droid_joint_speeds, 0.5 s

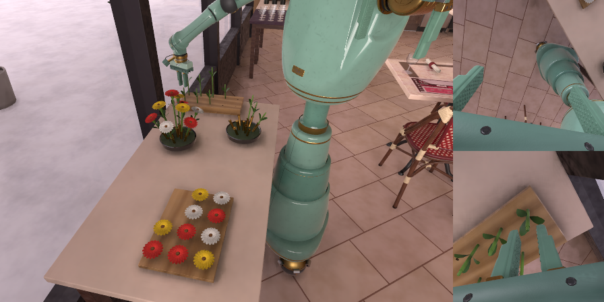R joints 36 61 -61 61 98 -71 -12, 381 -548 939, 0 0 -100, 47 -89 0, 22. L joints 5 136 0 117 161 -90 46, 312 386 1394, 0 0 -100, 0 -100 0, 110. Torso joints 548. Base. Camera 817 686 1551, -38 -68 -63, -87 49 0

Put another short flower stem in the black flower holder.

[-0.02, -0.10, 0.00, -0.15, -0.03, 0.06, -0.09, 0.86, 0.00, 0.00, 0.00, 0.00, 0.00, 0.00, 0.00, 0.00, 0.000, 0.000, 0.000, 0.000]
